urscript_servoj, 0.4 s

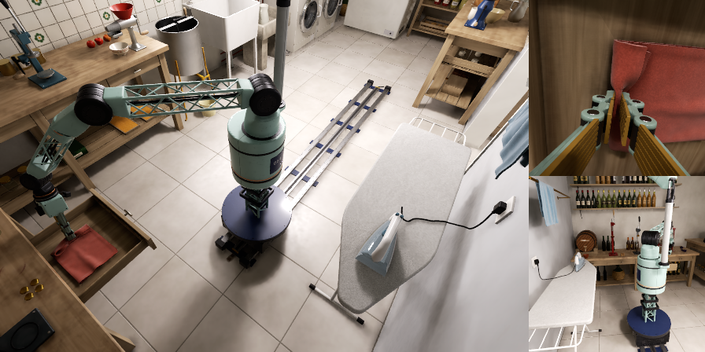R joints 128 80 55 25 46 -55, -515 -868 623, 22 -21 -95, 97 1 23, 8. Torso joints 154. Base. Camera 633 -851 1864, -36 53 -76, 81 58 2
servoj([2.2327, 1.3988, 0.9659, 0.4414, 0.7966, -0.9580])
rq_move(243)
set_torso([0.154])
set_base([0.000, 0.000, 0.0000])

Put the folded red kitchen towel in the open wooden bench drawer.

servoj([2.2320, 1.3993, 0.9637, 0.4381, 0.7991, -0.9549])
rq_move(227)
